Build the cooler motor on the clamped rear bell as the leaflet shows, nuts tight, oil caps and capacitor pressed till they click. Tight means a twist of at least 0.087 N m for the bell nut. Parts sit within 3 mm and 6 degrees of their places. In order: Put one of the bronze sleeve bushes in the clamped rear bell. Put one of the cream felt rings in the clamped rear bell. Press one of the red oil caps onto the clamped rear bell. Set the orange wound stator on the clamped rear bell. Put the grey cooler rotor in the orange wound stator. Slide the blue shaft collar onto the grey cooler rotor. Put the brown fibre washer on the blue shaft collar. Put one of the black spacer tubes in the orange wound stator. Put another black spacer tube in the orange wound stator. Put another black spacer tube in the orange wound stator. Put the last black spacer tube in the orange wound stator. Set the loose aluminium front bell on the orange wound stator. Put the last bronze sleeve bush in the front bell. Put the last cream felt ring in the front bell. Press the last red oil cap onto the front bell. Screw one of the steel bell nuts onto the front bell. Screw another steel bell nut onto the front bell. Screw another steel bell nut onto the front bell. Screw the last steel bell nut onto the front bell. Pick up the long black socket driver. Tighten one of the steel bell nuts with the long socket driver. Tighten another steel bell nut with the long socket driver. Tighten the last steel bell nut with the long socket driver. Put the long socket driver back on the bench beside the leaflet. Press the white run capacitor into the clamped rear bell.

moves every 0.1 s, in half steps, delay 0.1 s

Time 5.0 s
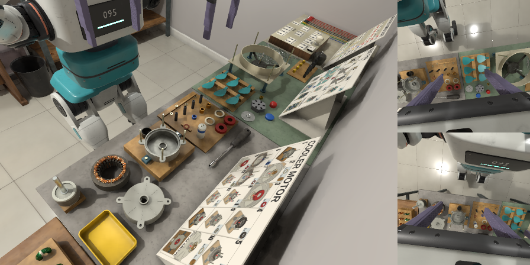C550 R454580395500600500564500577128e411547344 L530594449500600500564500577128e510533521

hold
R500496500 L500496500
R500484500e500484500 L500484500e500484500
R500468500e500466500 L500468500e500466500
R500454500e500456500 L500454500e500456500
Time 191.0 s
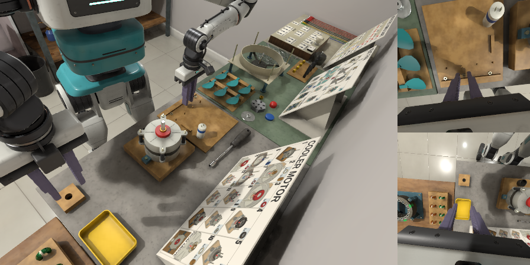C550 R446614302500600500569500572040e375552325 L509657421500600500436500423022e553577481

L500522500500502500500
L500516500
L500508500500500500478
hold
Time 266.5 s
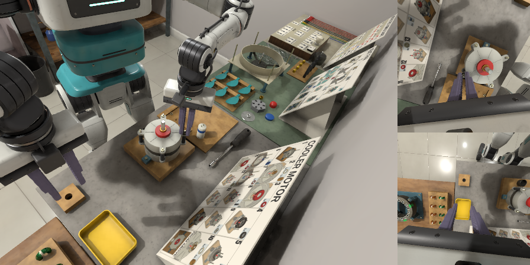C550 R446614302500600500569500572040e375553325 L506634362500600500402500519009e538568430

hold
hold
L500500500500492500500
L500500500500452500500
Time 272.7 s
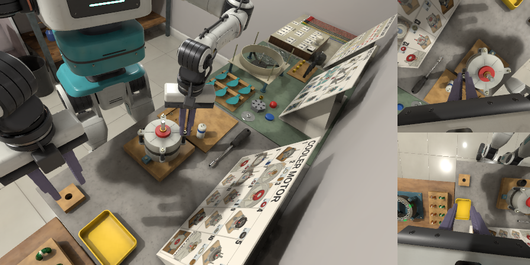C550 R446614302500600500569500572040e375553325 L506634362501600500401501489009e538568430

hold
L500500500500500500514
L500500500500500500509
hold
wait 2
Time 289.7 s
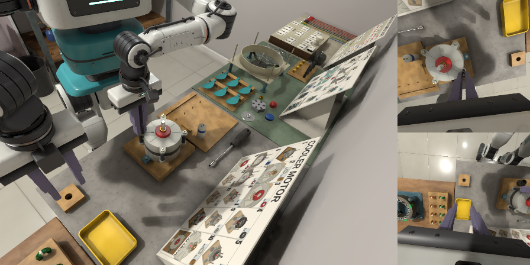C550 R446614302500600500569500572040e375552325 L472633359500600500421500438009e523568415

L501500501500616500500e503492500
L500500503500614500500
L500500503500606500515
L500500503501566501507
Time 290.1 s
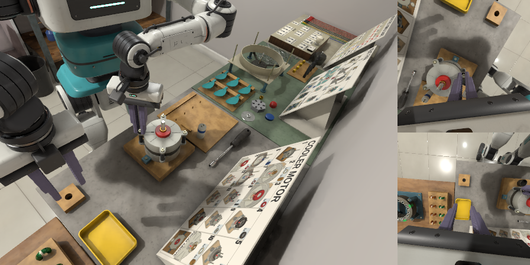C550 R446614302500600500569500572040e375554325 L472633359500600500402500521009e523568415

L499500501503524500500
L500500500
hold
hold
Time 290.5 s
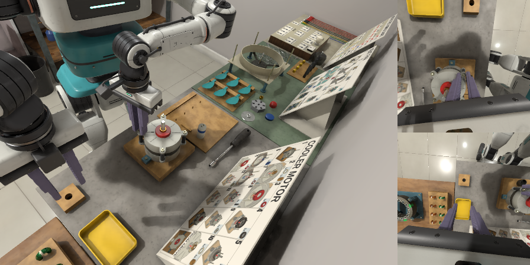C550 R446614302500600500569500572040e375554325 L472633359500600501413500549016e523568414

L500500500500492500500
L500500500500452500500
L500500500499408499500e501496501
L500500500499388499500
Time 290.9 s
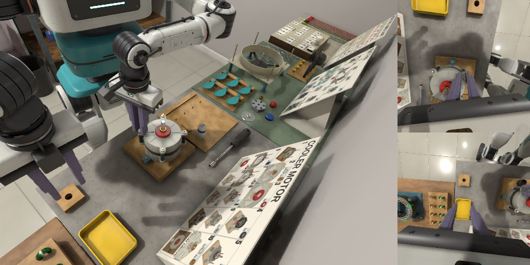C550 R446614302500600500569500572040e375554325 L472633359500600501406500535016e523568414

L500500500500384500500
L500502500500384500500
L500500500500386500500e500500500
L500498500500386500500
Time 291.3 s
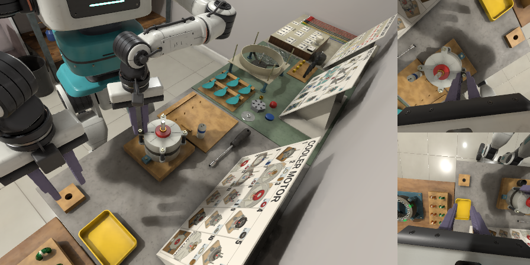C550 R446614302500600500569500572040e375553325 L473634359500600500413500451016e523569415

L500498500500386500500
L500502500500386500500e499504499
L500500500500384500500
L500500500500384500500
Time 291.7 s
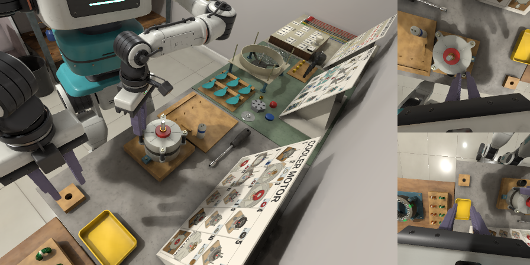C550 R446614302500600500569500572040e375553325 L472633359500600500480500402016e523569415

L500500500500386500500e499500499
L500500500501386499500
L500500500501384499500
L500500500500384500500
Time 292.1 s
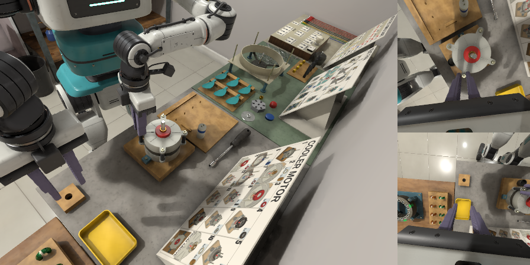C550 R446614302500600500569500572040e375553325 L472633359500600500554500416016e523570415

L500500500500386500500e501500501
L500500500500386500500
L500500500500386500500
L500500500500386500500
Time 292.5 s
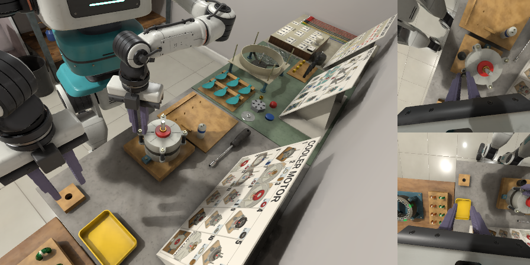C550 R446614302500600500569500572040e375553325 L473633359500600500600500498016e523570415

L500500500500384500500e500500500
L500500500500384500500
L500500500500386500500
L500500500500386500500
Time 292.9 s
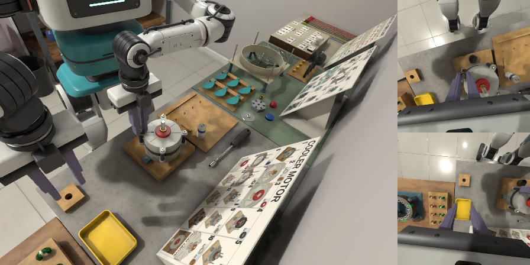C550 R446614302500600500569500572040e375553325 L473633359501600500566500576016e523571415

L500500500500394500484
L500500500499434501500
L500500500500476500500
L500500500500496500500
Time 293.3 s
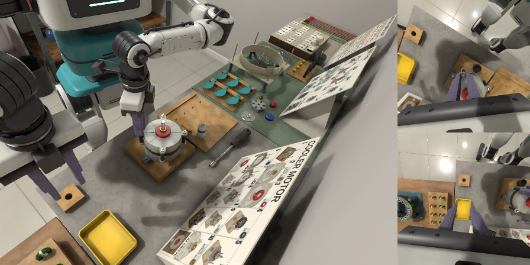C550 R446614302500600500569500572040e375553325 L472633359500600500500500600016e523574415

hold
hold
hold
hold
L500500503500550500500e503488500
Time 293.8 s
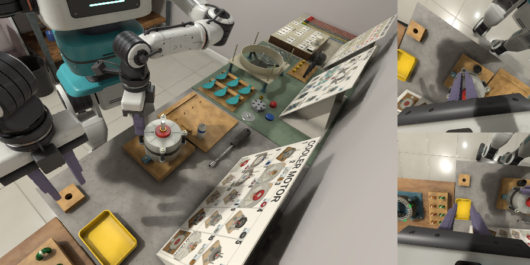C550 R446614302500600500569500572040e375553325 L473633359500600500498500600009e523574415

L500500503500598500500
L500500503501614499500
L500500503501616499500
L500500503501616499500
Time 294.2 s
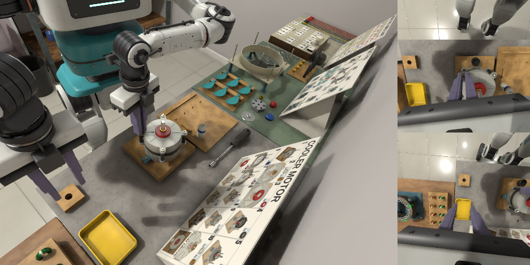C550 R446614302500600500569500572040e375553325 L473633359500600499561500579009e523572415

L500500503501616499500e499492499
L500500503501618499500
L500500503501618499500
L500500503501616501500e503492500
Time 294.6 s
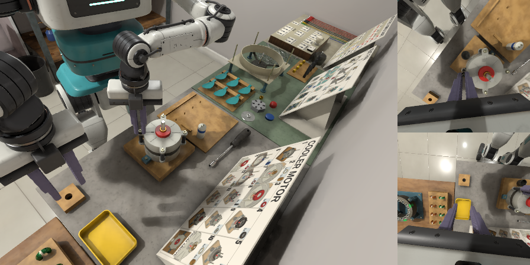C550 R446614302500600500569500572040e375553325 L472633359500600499600500503009e523571415

L500500503501616501500
L500500503501616499500
L500500503500616497500e500490500
L500500503500618500500
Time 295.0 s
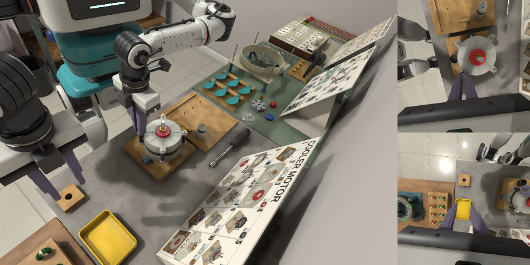C550 R446614302500600500569500572040e375554325 L472633359500600500567500426009e523570415

L500500503500618500500
L500500503500616500500
L500500503500616500500e500494500
L500500503500616500500
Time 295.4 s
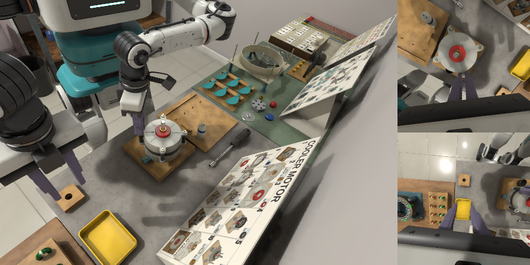C550 R446614302500600500569500572040e375554325 L472633359500600500486500401009e523569415

L501500501500616500500
L501500501500618500500
L501500501500618500500e499496499
L501500501500616500500
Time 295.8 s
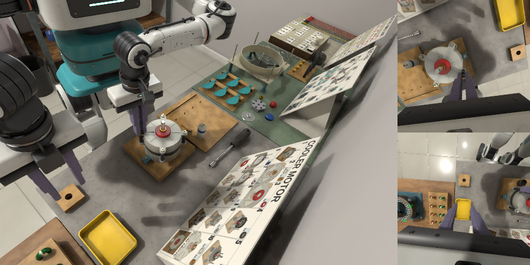C550 R446614302500600500569500572040e375553325 L472634359500600500415500448009e523569415

L501500501500614500500
L501500501500614500500
L500500503500606500514e497494497
L500500503500566500507
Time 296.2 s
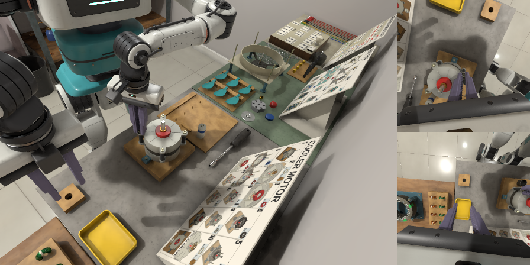C550 R446614302500600500569500572040e375552325 L472634359500600500405500531009e523568415

L499500501500524500500
hold
hold
hold
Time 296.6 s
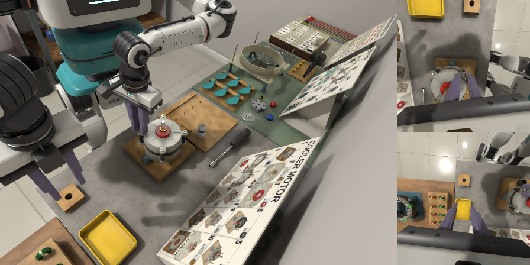C550 R446614302500600500569500572040e375552325 L472634359500600500413500549016e523568415

L501500499500492500500
L500500500500452500500
L500500500500408500500e499502499
L500500500500388500500
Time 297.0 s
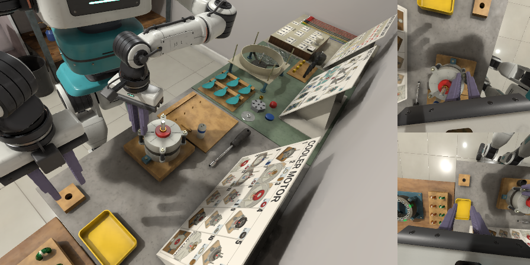C550 R446614302500600500569500572040e375552325 L472634359500600500403500526016e523568415

L500500500500384500500e499500499
L500500500500384500500
L500500500500386500500
L500500500500386500500e499502499
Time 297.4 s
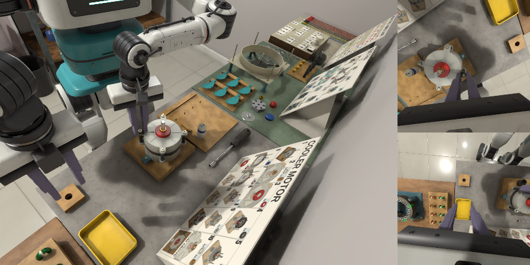C550 R446614302500600500569500572040e375552325 L472634359500600500418500442016e523568415

L500500500500386500500
L500500500500386500500e499500499
L500500500500384500500
L500500500500384500500
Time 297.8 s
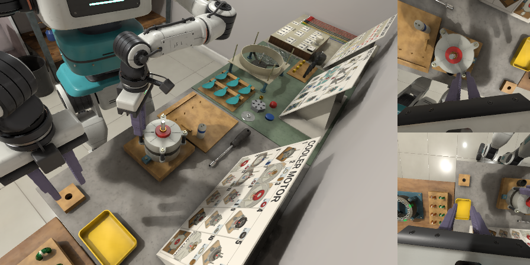C550 R446614302500600500569500572040e375553325 L472634359500600500491500400016e523569415

L500500500501386501500e499502499
L501500499500386500500
L501500499500384500500
L500500500500386500500e500502500
